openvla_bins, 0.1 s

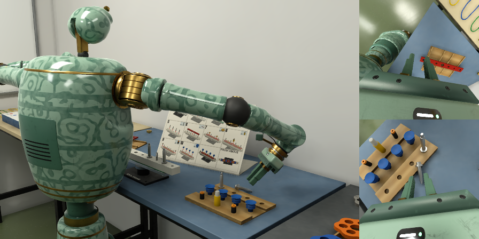R 258 216 1417, -66 74 12, -7 -22 97, 24. L -491 -51 1805, 0 98 22, 40 -20 89, 26. Base. Camera 586, -1 -97 -23

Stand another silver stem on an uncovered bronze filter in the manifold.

128 131 129 128 131 129 56 128 128 128 128 128 128 60 128 128 128
